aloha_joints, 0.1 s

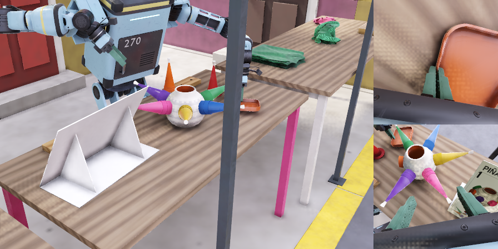R joints 59 102 -27 142 -74 50 -11, 357 -281 317, 45 47 -76, 81 -58 12, 80. L joints 76 56 -75 97 -109 71 81, 492 310 21, 11 -12 -99, 64 -75 16, 3. Torso joints 463. Base. Camera 1599 -1102 797, -65 61 -46, 68 73 0
[1.325, 0.969, -1.305, 1.695, -1.895, 1.233, 1.411, 0.03, 1.035, 1.774, -0.473, 2.487, -1.290, 0.876, -0.191, 0.73, 0.463, 0.000, 0.000, 0.000]

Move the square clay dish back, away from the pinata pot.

[1.330, 0.981, -1.299, 1.679, -1.876, 1.230, 1.351, 0.00, 1.037, 1.776, -0.473, 2.488, -1.288, 0.875, -0.191, 0.73, 0.463, 0.000, 0.000, 0.000]
